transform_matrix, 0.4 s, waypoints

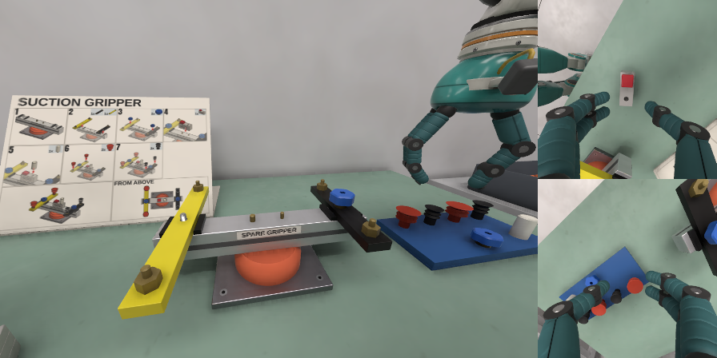R 313 -380 143, 0 0 -100, 74 67 1, 49, tips 0 -33 145, 12 33 146, -12 32 146. L 381 179 102, 0 0 -100, 95 32 0, 48, tips 0 33 146, 12 -32 147, -12 -32 147. Base. Head -24 20. Camera 193 -38 227, 86 -38 -34, -41 -91 0
right matrix: -0.669 0.744 0.003 0.313 0.744 0.669 0.005 -0.380 0.001 0.005 -1.000 0.143; gripper: 0.049; thumb: 0.000 -0.033 0.145; index: 0.012 0.033 0.146; middle: -0.012 0.032 0.146
left matrix: -0.316 0.949 0.003 0.381 0.949 0.316 0.003 0.179 0.002 0.004 -1.000 0.102; gripper: 0.048; thumb: 0.000 0.033 0.146; index: 0.012 -0.032 0.147; middle: -0.012 -0.032 0.147
base: 0.000 0.000 0.000
head: -0.421 0.350

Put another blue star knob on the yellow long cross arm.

right matrix: -0.932 0.361 -0.001 0.281 0.361 0.932 0.000 -0.452 0.001 -0.001 -1.000 0.123; gripper: 0.048; index: 0.012 0.032 0.146; middle: -0.012 0.033 0.146
left matrix: -0.316 0.949 0.003 0.381 0.949 0.316 0.004 0.179 0.003 0.004 -1.000 0.102
base: 0.000 0.000 -0.001
